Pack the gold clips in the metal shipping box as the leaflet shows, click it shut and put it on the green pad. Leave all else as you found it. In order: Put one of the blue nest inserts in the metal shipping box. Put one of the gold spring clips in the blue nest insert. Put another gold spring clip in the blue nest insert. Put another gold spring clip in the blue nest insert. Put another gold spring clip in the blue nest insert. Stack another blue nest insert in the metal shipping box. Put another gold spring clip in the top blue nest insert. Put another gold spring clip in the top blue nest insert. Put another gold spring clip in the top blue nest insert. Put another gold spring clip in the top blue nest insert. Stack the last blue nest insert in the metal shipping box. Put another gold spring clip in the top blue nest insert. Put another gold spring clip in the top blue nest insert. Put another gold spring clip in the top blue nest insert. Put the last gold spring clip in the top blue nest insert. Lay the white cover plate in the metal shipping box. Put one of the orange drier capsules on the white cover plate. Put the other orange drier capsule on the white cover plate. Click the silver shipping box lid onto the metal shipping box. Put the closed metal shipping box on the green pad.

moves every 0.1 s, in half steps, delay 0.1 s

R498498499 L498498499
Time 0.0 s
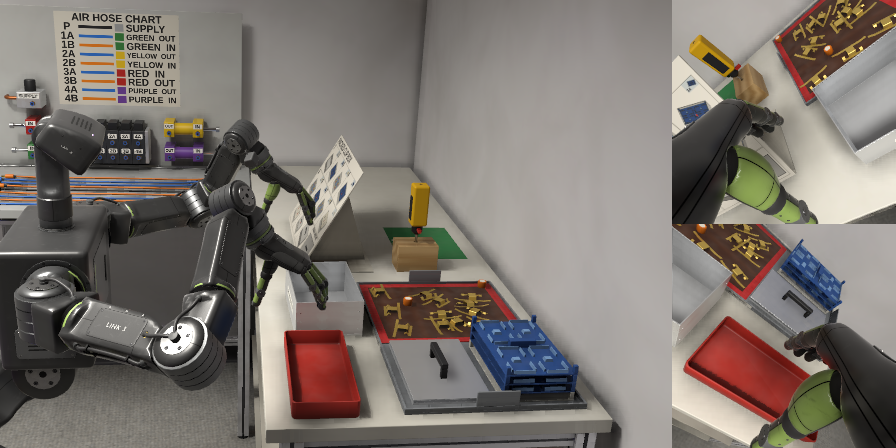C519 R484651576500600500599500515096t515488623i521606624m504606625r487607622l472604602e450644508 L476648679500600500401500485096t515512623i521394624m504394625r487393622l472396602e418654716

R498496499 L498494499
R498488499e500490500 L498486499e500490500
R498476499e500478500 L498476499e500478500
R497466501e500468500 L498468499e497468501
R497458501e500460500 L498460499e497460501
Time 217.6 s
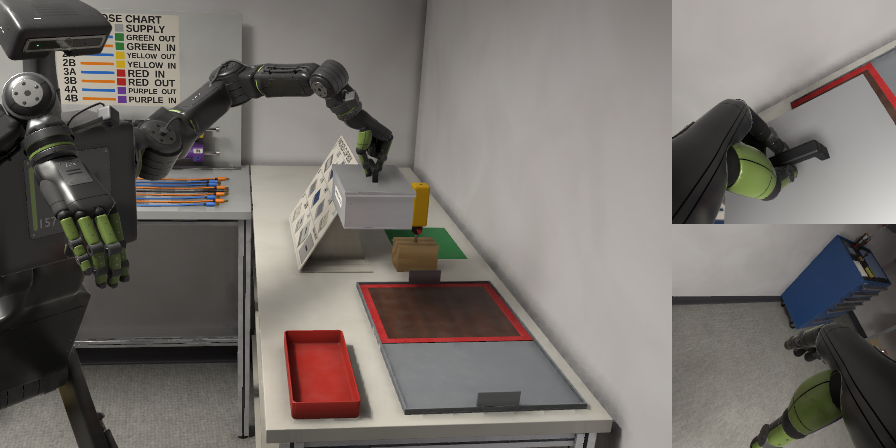C519 R424598485500600500574500433096t515488623i521606624m504606625r487607622l472604602e349590468 L529602659499600497405498470000t513462624i517451625m506455563r490457556l478458551e444572696

L546428572
L540434569499498497500
L535442562
L527452551501498498500t509465481i507533479
L517464536
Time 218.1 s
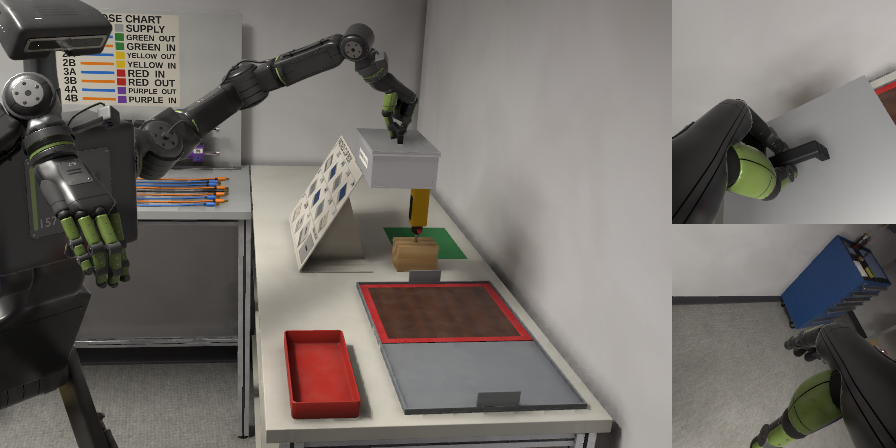C519 R424598485500600500574500433096t515488623i521606624m504606625r487607622l472604602e349590467 L540589675499600496405498469000t513462624i517450625m506455563r490457556l478458551e451571691

L507474517
hold
hold
L493488501
hold
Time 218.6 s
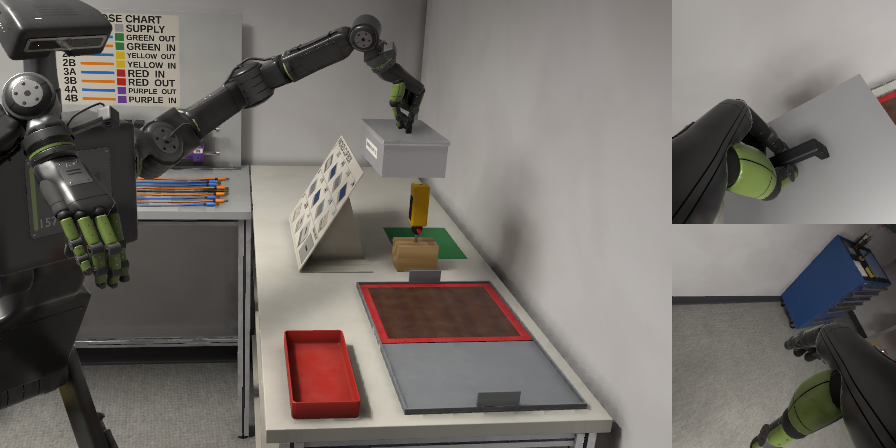C519 R424598485500600500574500433096t515488623i521606624m504606625r487607622l472604602e349591467 L542586679499600497405498468000t514462624i517451625m506455563r490457556l478458551e452571690

hold
hold
hold
B498505500
B495513500
B491522500
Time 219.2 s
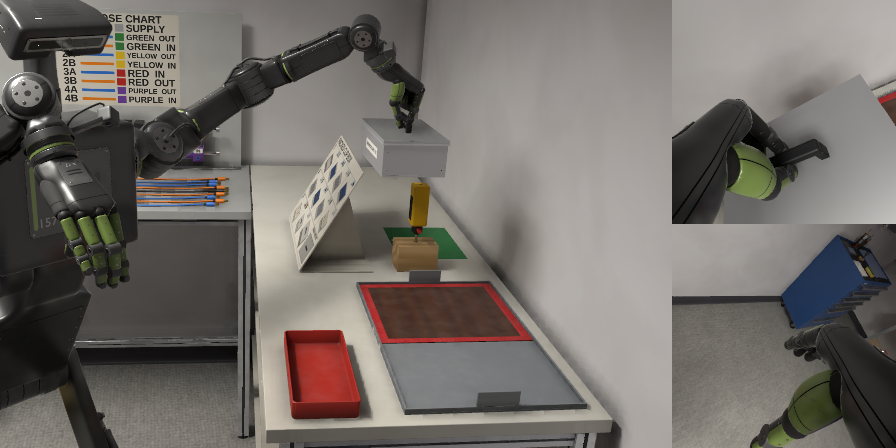C519 R424599486500600500574500433096t515488623i521606624m504606625r487607622l472604602e350590470 L543586680500600498405499468000t514462624i517451625m506455563r490457556l478458551e453571693

B488530500
B485537501
B482543501
B480548500
B478552500
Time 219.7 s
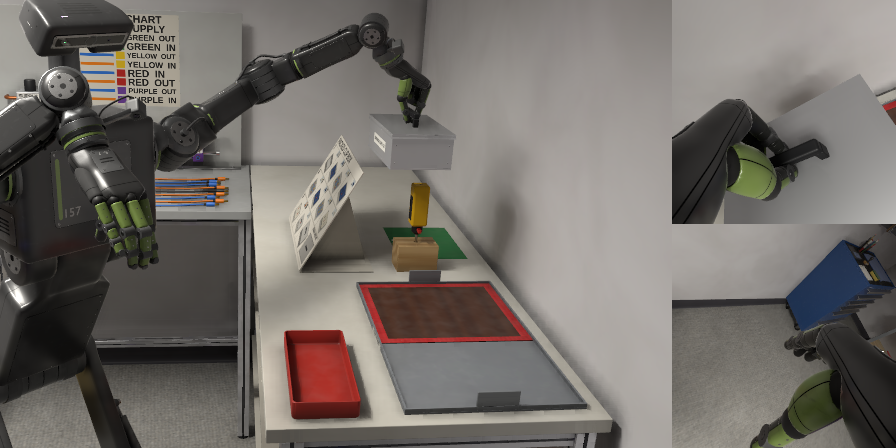C519 R433598509500600500574500433096t515488623i521606624m504606625r487607622l472604602e358590492 L551586703500600497405499468000t514462624i517451625m506455563r490457556l478458551e461571715

B477554500
Lt509464481i507532480 B477555500
B478555500
B478554501
B479551501
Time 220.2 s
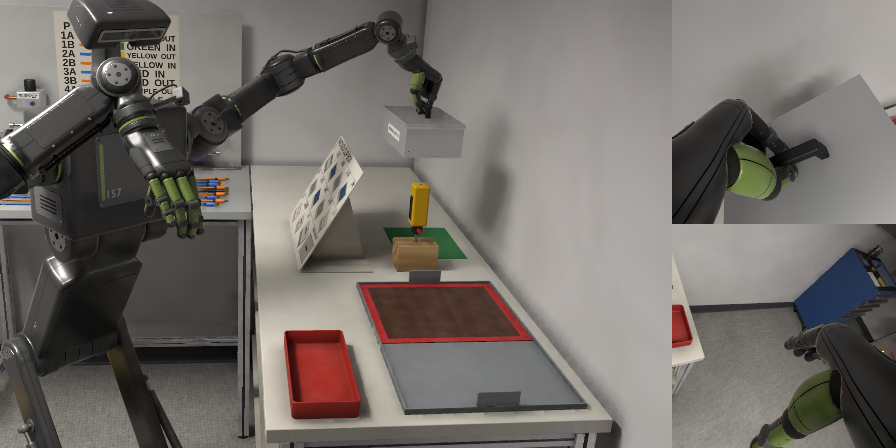C519 R442598537500600500574500433096t515488623i521606624m504606625r487607622l472604602e369590522 L561586731500600497405499468000t514462624i517451625m506455563r490457556l478458551e471571745

B481547500
B483541500
B485535500
B489527500
B492520500
